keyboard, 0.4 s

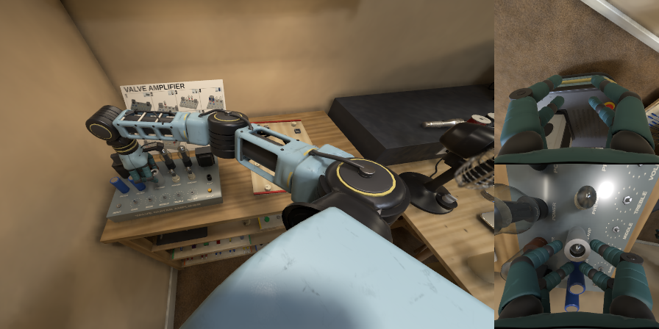R -343 472 342, 1 100 -1, 36 -1 -93, 37, tips 18 -27 130, 19 26 131, -19 11 127, -19 -11 127. L -213 981 -309, 7 99 -7, -60 10 79, 40, tips 19 28 131, 19 -28 131, -19 -28 131, -19 27 131. Base. Head -47 50. Camera 1398, 0 77 64, 100 0 0

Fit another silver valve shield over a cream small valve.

R> z4 thumb 0 3 0 index 0 -1 1 middle 0 5 1 ring 0 -5 1 L> x1
